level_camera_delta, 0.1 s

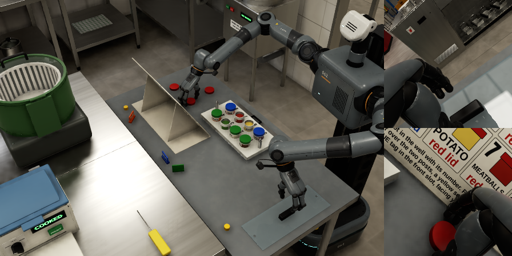R -47 1330 1626, 0 100 0, -76 0 -65, 58, tips 17 11 124, 27 85 125, 6 85 125, -13 40 66. L 319 1264 939, -1 100 0, -55 0 83, 50, tips 16 -13 123, 27 -80 125, 6 -80 125, -13 -40 66. Base. Camera 1349, -2 68 73, 100 3 0

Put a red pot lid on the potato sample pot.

R500502501500500500498t500499500i500498500m500499500r500500501 L500500500500500500501t500500500i500500500m500500500r500500499 B500500500
